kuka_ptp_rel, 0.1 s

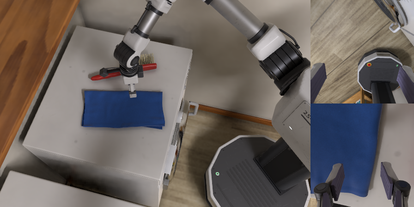R joints 147 58 104 -66 -50 39, 456 -529 88, 0 1 -100, -41 -91 -1, 53. L joints 128 0 66 0 -61 0, 680 248 209, 0 0 -100, 0 -100 0, 96. Torso joints 685. Camera 667 10 1139, -22 -37 -90, -86 51 0

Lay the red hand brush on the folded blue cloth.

R: PTP_REL {A1 -1.03, A2 0.54, A3 -4.06, A4 2.09, A5 -0.76, A6 -5.74}
R: GRIP(53.1)
